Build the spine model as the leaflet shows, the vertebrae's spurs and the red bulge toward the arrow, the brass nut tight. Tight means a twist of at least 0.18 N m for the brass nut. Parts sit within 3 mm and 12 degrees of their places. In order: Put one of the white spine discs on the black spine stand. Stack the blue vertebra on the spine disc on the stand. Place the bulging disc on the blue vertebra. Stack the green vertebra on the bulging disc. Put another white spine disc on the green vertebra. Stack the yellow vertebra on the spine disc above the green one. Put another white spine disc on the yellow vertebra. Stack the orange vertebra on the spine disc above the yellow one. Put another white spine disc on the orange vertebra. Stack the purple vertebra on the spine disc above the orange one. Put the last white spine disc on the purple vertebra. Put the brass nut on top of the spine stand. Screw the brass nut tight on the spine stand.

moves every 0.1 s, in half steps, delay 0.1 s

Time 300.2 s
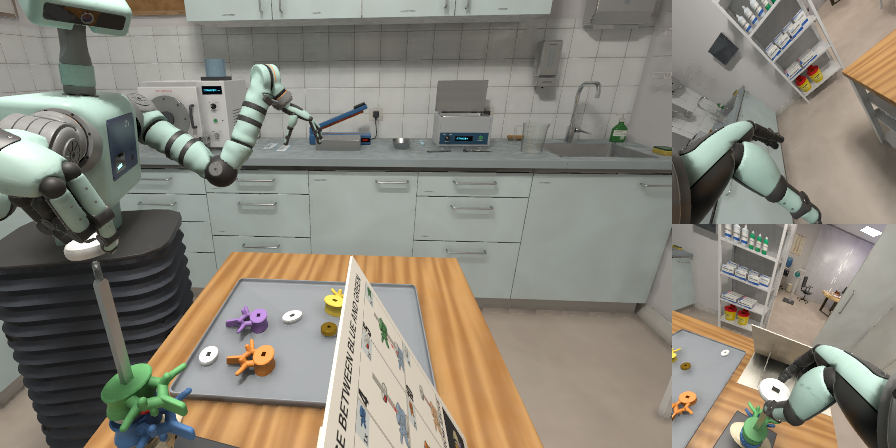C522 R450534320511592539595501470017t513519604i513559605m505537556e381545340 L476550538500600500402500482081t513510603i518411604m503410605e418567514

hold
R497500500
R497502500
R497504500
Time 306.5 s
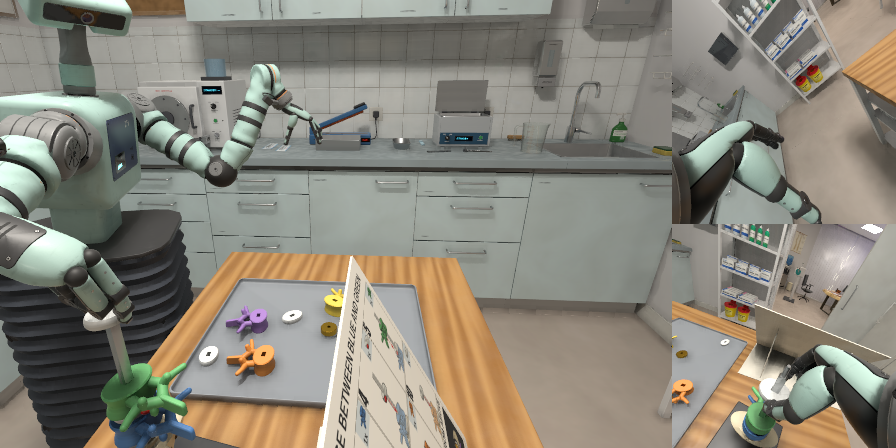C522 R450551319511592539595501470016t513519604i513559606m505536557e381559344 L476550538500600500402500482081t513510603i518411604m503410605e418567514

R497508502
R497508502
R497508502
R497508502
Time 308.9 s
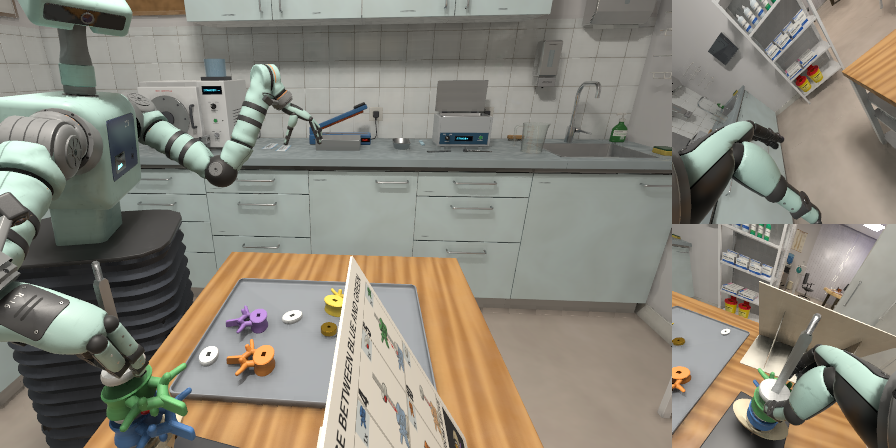C522 R450566319511592539595501470016t512520604i513559606m505536557e381570349 L476550538500600500402500482081t513510603i518411604m503410605e418567514

R497508502
R498504501
R498502501
R497500502
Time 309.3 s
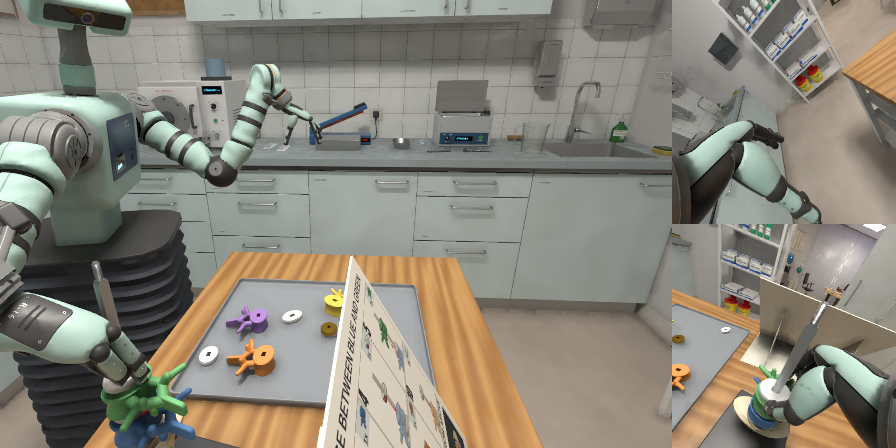C522 R450568319511592539595502470016t512520604i513559606m505536557e381571350 L476550538500600500402500482081t513510603i518411604m503410605e418567514

R497500502
hold
R497500502
Rt501504500i500495499
R498496501t501506499i500493498m500501499
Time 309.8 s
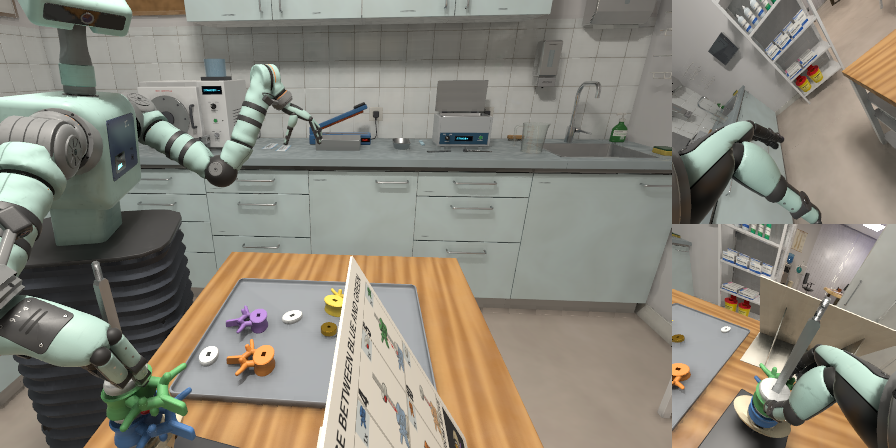C522 R450568319511592539595501470016t513520604i513559606m505536557e381571350 L476550538500600500402500482081t513510603i518411604m503410605e418567514

Ri501492498m500501498
Rt501507499i501493499
Rm500500498
hold
hold
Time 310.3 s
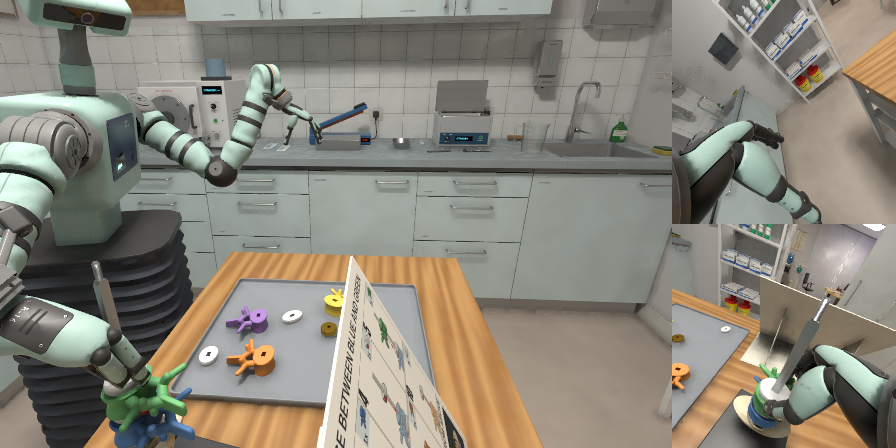C522 R450568319511592539595501470017t513519604i513560606m505537554e381571350 L476550538500600500402500482081t513510603i518411604m503410605e418567514

Rt501506499i501494499
Rt500503500i500497500
Rt500499500i500501500
Rt500499500
Rt500498500i500502500
Rt500498500i500502500
Rt500496500i500504500
R497496502t500493500i500508500m500499504
Rm500500505
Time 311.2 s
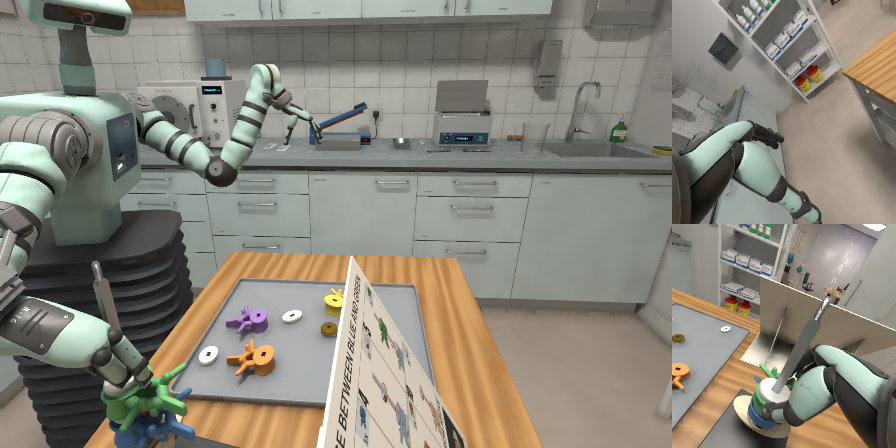C522 R450568319511592539595502470024t513514604i513564606m505537555e381571350 L476550538500600500402500482081t513510603i518411604m503410605e418567514

Rm500500505
Rm500500504
Rm500500503
hold
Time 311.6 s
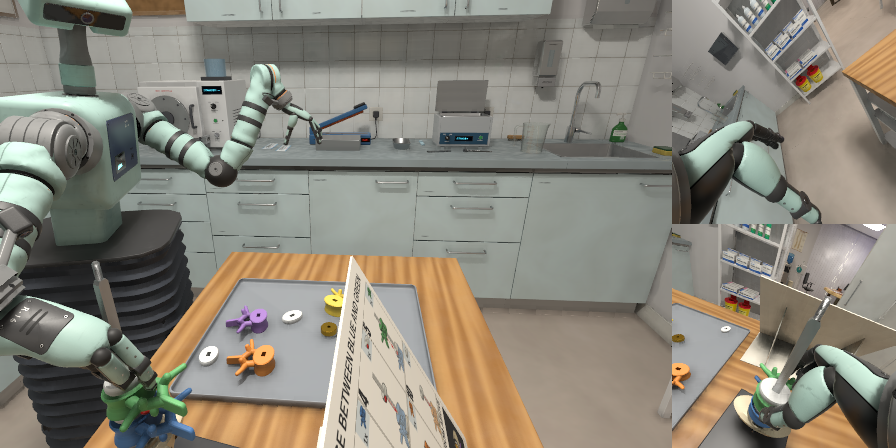C522 R450568319511592539595501470030t513511604i513569606m505537561e381571350 L476550538500600500402500482081t513510603i518411604m503410605e418567514

Rm500500501
Rm500500501
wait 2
R495484496t500498500i500501500
R493470491t500497500i500503500
R492456486t500496500
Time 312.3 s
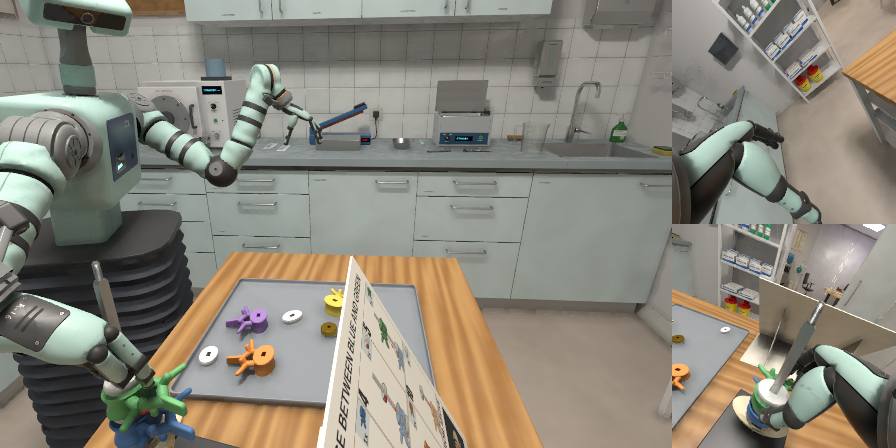C522 R449566318511592539595501470032t513509604i513570606m505537562e381569348 L476550538500600500402500482081t513510603i518411604m503410605e418567514

R493442485i500503500
R493426488t500497500i500503500e504446476
R490414490497500500500t500497500i500503500e504440476
R491408492497502500500t500496500i500503500e502432476
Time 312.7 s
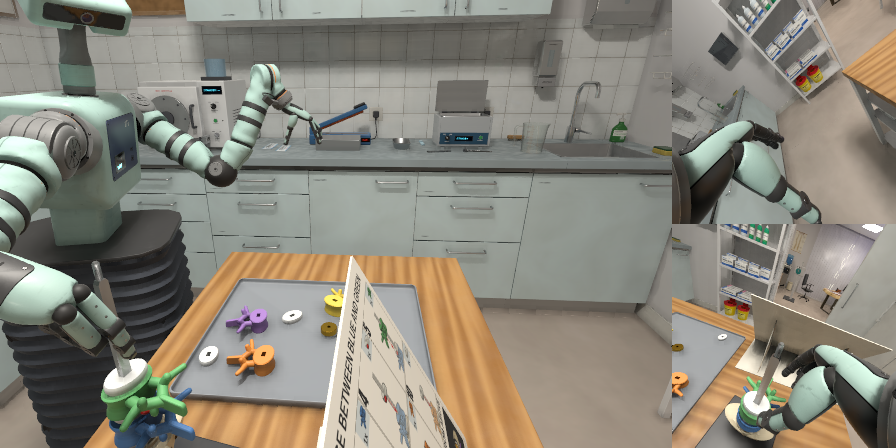C522 R448551315511592538595501470037t512506604i512574606m505537562e381557343 L476550538500600500402500482081t513510603i518411604m503410605e418567514

R493408498497502500500t500496500i500503500e504430479
R499414511496504501500t500496500i500504500
R504428528t500496500
R516462553498506501500t500496500i500504500
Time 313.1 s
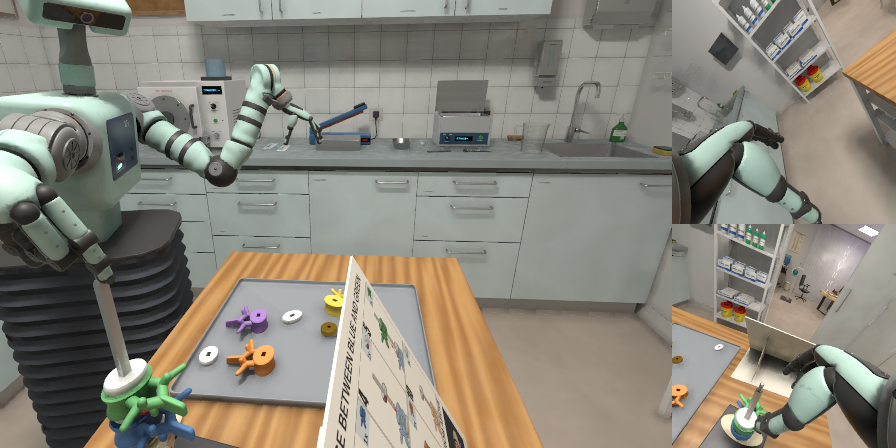C522 R448533317511593536595501468044t512501604i512578606m505537562e380543340 L476550538500600500402500482081t513510603i518411604m503410605e418567514

R526498573500508500500t500496500i500504499
R530520578502506499500t500497500e498536507
R530530578502506499500t500497500i500503500e503538508
R530534578503506500500t500497500i500503500e503532508
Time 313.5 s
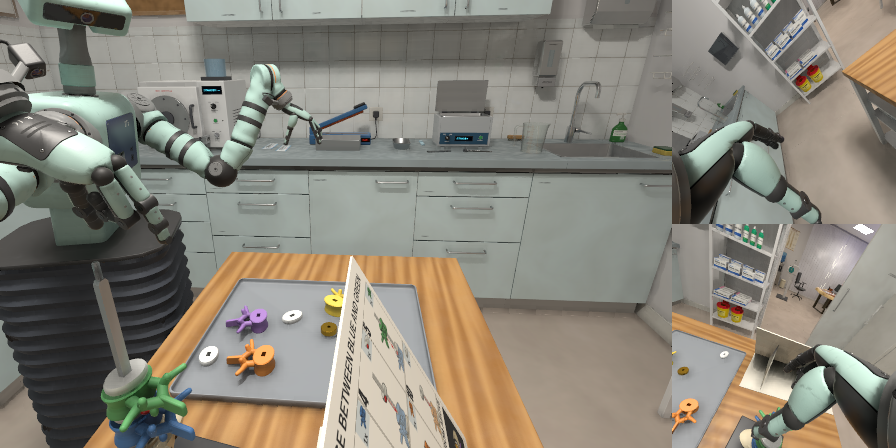C522 R455536333513593535593502462051t512496604i512582605m505537562e379548340 L476550538500600500402500482081t513510603i518411604m503410605e418567514

R529538576503506500500e505532509
R527538578502506499500t501497500i501503500e505530509
R527540578502506499500e507530509
R527540575503506500500t500497499i500503499e513526510
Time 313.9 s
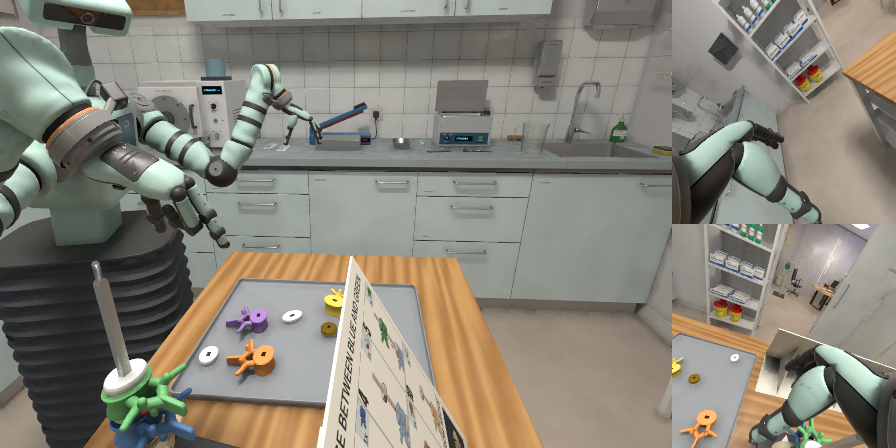C522 R462545349514593534590502457056t513493604i513586605m505537562e380554342 L476550538500600500402500482081t513510603i518411604m503410605e418567514

R529540574504504499500
R529540574503504498500t500497499i500504499
R529540574502506499500
R529542574502506499500
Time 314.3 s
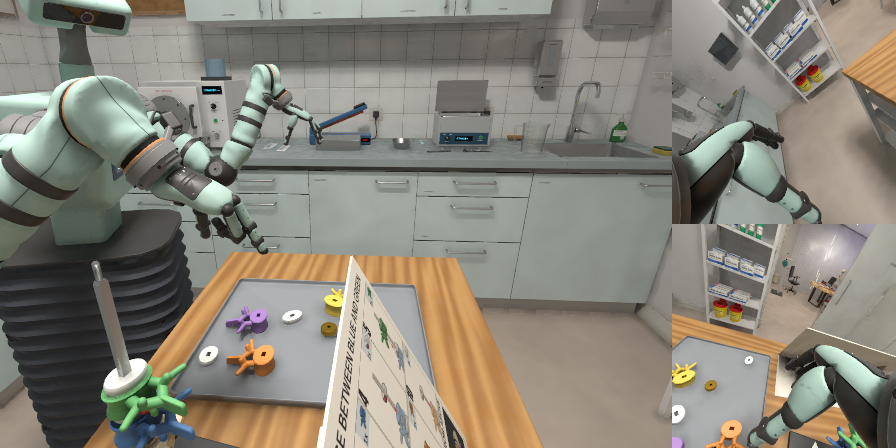C522 R469555365515592535588503454060t513490603i513588604m505537562e384558344 L476550538500600500402500482081t513510603i518411604m503410605e418567514

R529544574502506499500e533518513
R529544574502506499500e537520515
R531544572502506499500e538518516
R532544571502506499500e542516518
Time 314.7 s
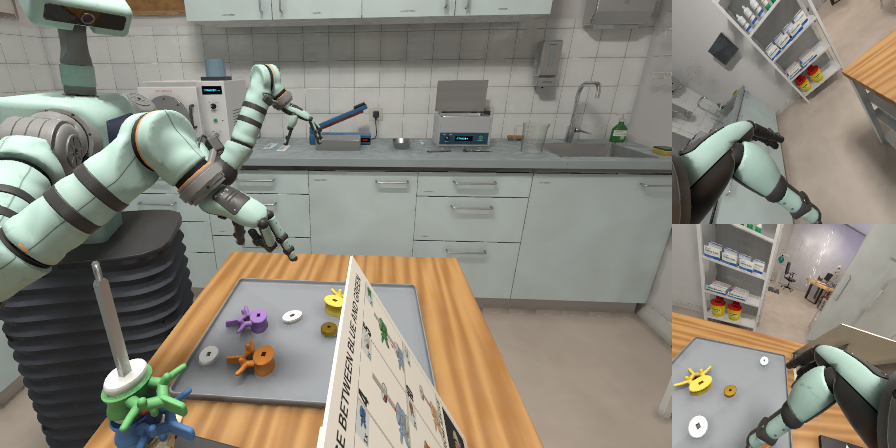C522 R476566381517592535586503449061t513489603i513589604m505537562e391561346 L476550538500600500402500482081t513510603i518411604m503410605e418567514

R531544570502506499500e546522523
R533546568502506496500e546532530
R536550566500506497500e547536537
R538552562500508497500e546540543
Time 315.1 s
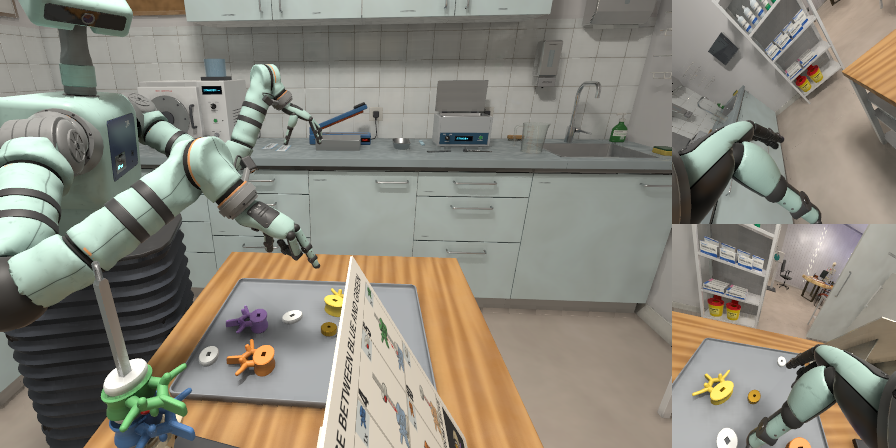C522 R484577396519592534584503445061t513489603i513589604m505537562e401566352 L476550538500600500402500482081t513510603i518411604m503410605e418567514

R540554555500508497500e539544548
R541558547500506497500
R542560541499506496500
R535558536499506496500
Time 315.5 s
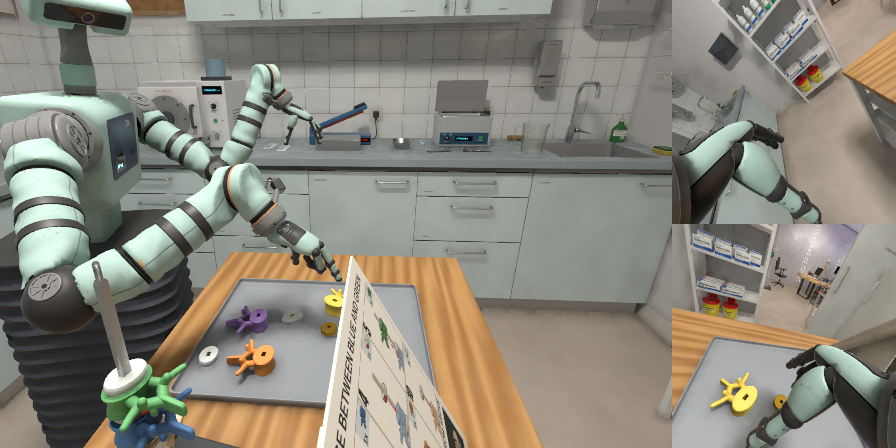C522 R494590406523592533580502441061t513489603i513589604m505537562e408575362 L476550538500600500402500482081t513510603i518411604m503410605e418567514

R529548528499506496500
R522534521498506497500
R515522516
R506510508
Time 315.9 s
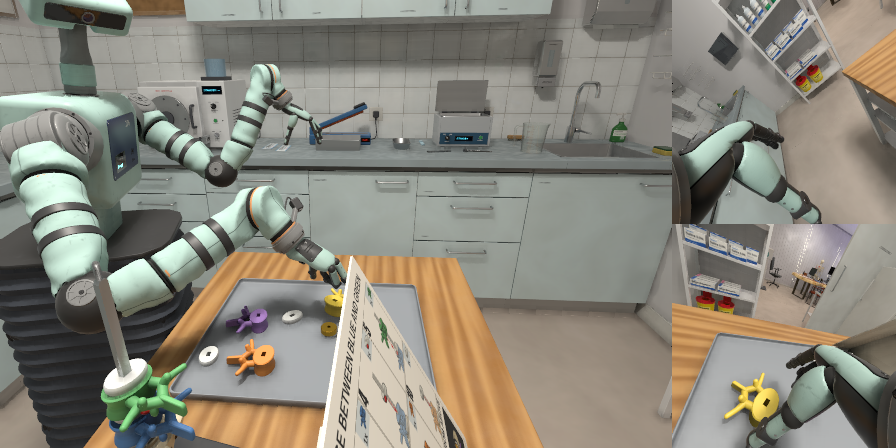C522 R499599410525592531578500438061t513489603i513589604m505537562e411579369 L476550538500600500402500482081t513510603i518411604m503410605e418567514

hold
R498496501
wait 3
Rm500500501
Ri501500500m499501510
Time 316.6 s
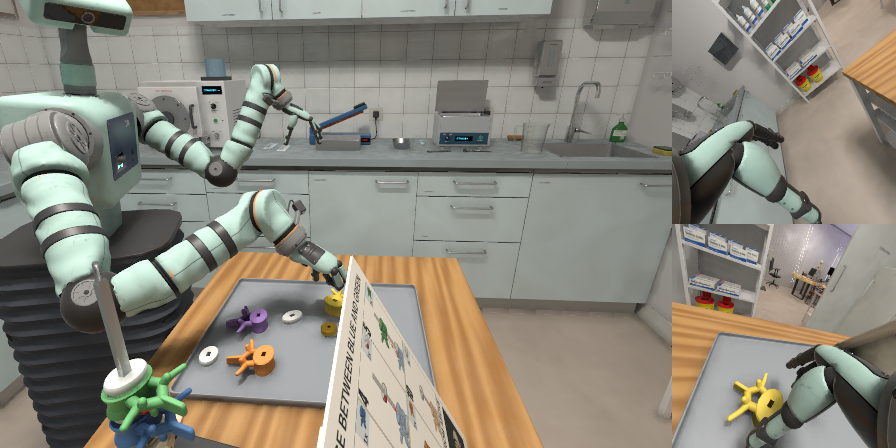C522 R500600411525591531578500438061t513489603i513589604m505537562e411580369 L476550538500600500402500482081t513510603i518411604m503410605e418567514

Ri503500500m498511528
Ri504500500m498537539
Rm499548531
Rm500537514
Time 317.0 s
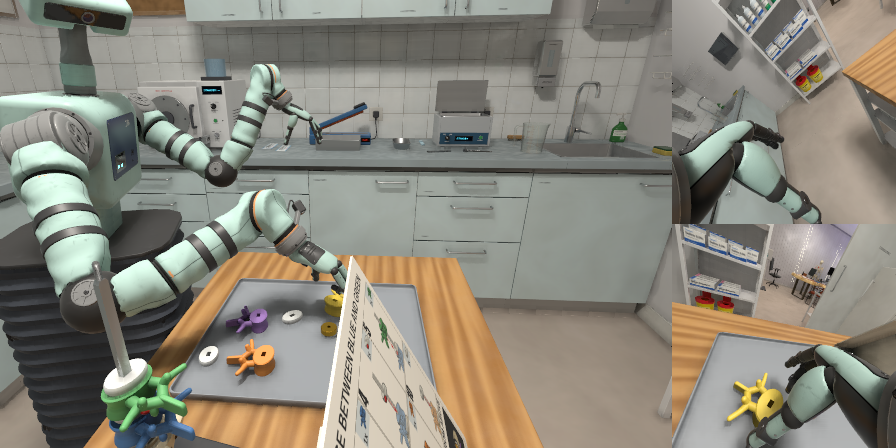C522 R500600411525591531578500438076t513489603i517589604m503567603e411580369 L476550538500600500402500482081t513510603i518411604m503410605e418567514

Rm500520501
Ri501500500m500510499
Rm500506500
hold
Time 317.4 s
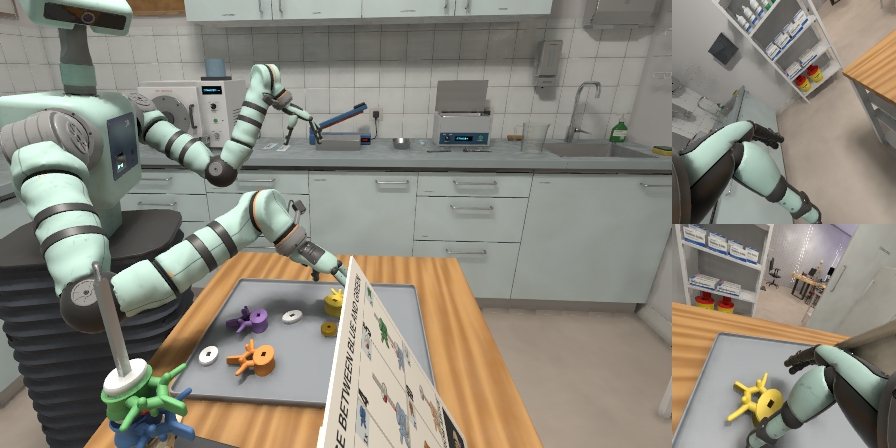C522 R500600411525591531578500438081t513489603i518589604m503589605e411580369 L476550538500600500402500482081t513510603i518411604m503410605e418567514

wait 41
R497500502t500508501i500492501m500497500
R497504502t500510501i500490501m500491500
R497508500m500488500
R497510500t500506500i500495500m500495500
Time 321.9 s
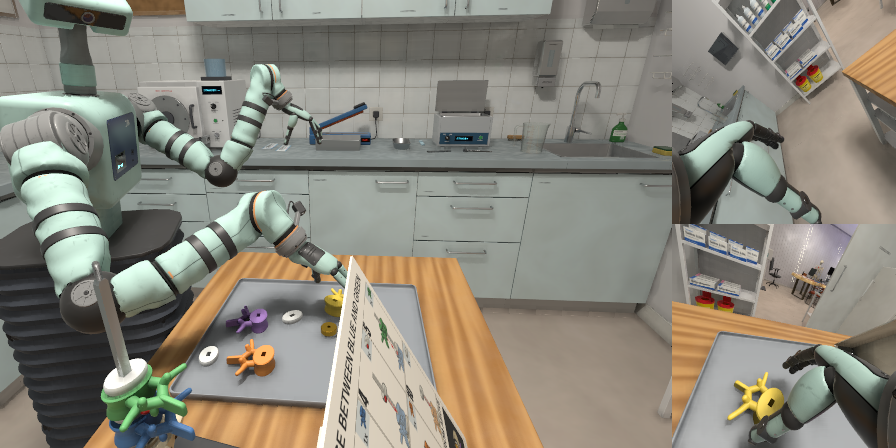C522 R500601411525591531578500438073t513497604i518581605m503584605e411580369 L476550538500600500402500482081t513510603i518411604m503410605e418567514

R497514500t500502500
R498518501t500502500m500498500
R498520501499502498500
R498520501
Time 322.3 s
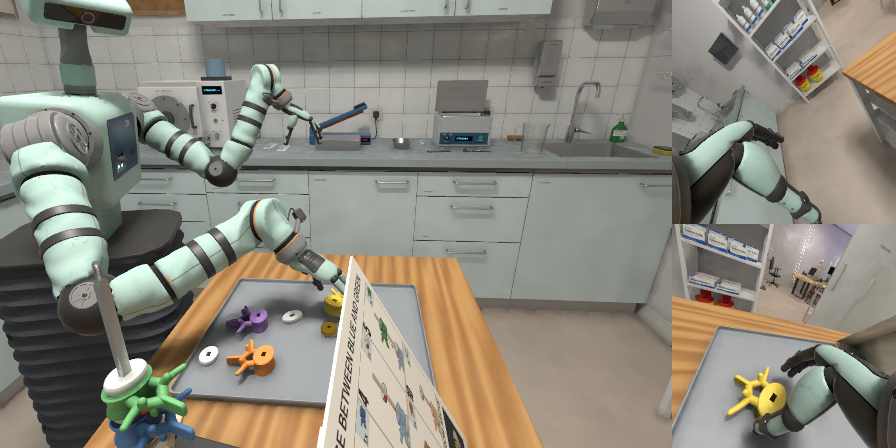C522 R500605410526591531578499437065t513501604i518577605m503579605e409582370 L476550538500600500402500482081t513510603i518411604m503410605e418567514

R498516501
R497512502
R497508502
R498504501
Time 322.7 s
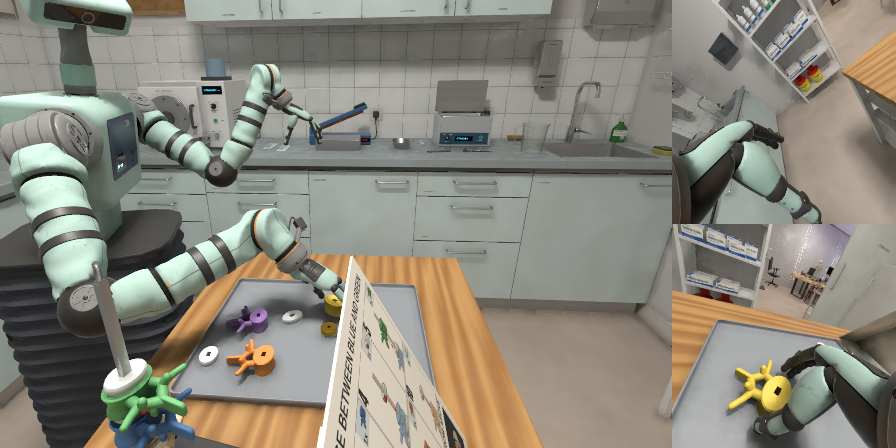C522 R500609410526591531578499437064t513501604i518577605m503578605e408583370 L476550538500600500402500482081t513510603i518411604m503410605e418567514

R498502501
hold
R497496500
hold
